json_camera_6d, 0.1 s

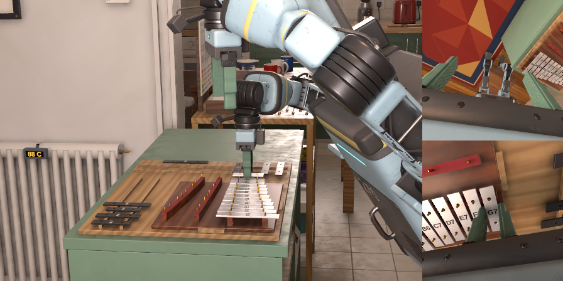R 97 83 1852, 3 97 25, 16 -25 95, 19. L 23 -80 1259, 3 97 25, -15 -24 96, 110. Base. Camera 600, -3 -97 -25
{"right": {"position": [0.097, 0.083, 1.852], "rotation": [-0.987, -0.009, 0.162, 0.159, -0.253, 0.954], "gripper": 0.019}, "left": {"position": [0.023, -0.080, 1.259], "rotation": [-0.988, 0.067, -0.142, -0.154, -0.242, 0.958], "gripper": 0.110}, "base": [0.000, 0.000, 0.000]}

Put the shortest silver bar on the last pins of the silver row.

{"right": {"position": [0.097, 0.083, 1.852], "rotation": [-0.987, -0.009, 0.162, 0.160, -0.253, 0.954], "gripper": 0.034}, "left": {"position": [0.023, -0.080, 1.259], "rotation": [-0.988, 0.067, -0.142, -0.154, -0.242, 0.958], "gripper": 0.110}, "base": [0.000, 0.000, 0.000]}
